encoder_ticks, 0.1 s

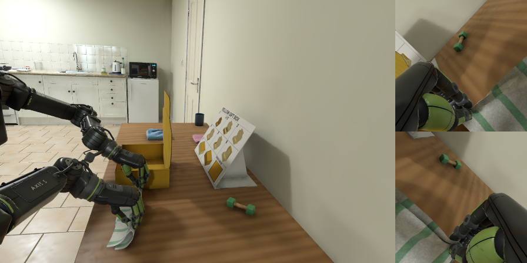R joints 66 43 -91 118 13 -71 81, 503 -121 74, 27 -1 -96, 95 13 27, 0, tips 16 34 124, 22 47 125, 4 45 125, -12 47 122, -28 49 109. L joints 57 36 -80 113 13 -69 69, 515 75 73, 27 -1 -96, -94 22 -27, 0, tips 15 -39 125, 21 -51 126, 4 -50 126, -12 -47 122, -27 -49 109. Torso joints 383. Base. Camera 545 -701 511, 20 93 -29, 98 -19 5
2795,2541,1012,3386,2193,1242,2970,0,16,34,124,22,47,125,4,45,125,-12,47,122,-28,49,109,2702,2462,1137,3329,2195,1260,2833,0,15,-39,125,21,-51,126,4,-50,126,-12,-47,122,-27,-49,109,383,0,0,2048

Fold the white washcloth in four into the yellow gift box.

2758,2522,1007,3316,2099,1296,2994,0,16,43,121,20,41,122,4,44,124,-12,48,122,-28,50,109,2670,2442,1131,3260,2103,1324,2853,0,16,-55,120,20,-41,122,5,-46,123,-12,-47,121,-27,-49,109,383,0,0,2048
